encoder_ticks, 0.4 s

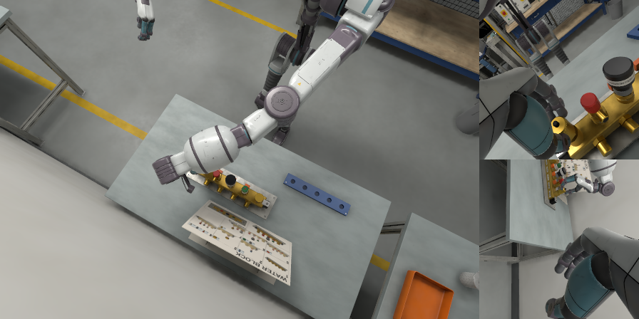R joints -21 51 54 123 84 -77 -63, 417 -595 268, 40 -29 -87, 58 82 -1, 48, tips 22 24 153, 30 92 155, 6 92 154. L joints 88 -4 -91 28 104 -114 -150, 749 -31 132, 0 0 -100, 100 -8 0, 28, tips 21 -33 153, 35 -80 154, 9 -82 154. Torso joints 561. Camera 925 260 1219, -26 -15 -95, -56 83 2
1805,2627,2660,3448,2999,1171,1334,48,22,24,153,30,92,155,6,92,154,3053,2004,1013,2370,3226,756,346,28,21,-33,153,35,-80,154,9,-82,154,561

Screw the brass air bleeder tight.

1805,2626,2663,3449,3000,1170,1334,48,22,24,153,30,92,155,6,92,154,3027,2156,1087,2568,3351,985,848,39,22,-27,153,34,-87,154,9,-87,154,560
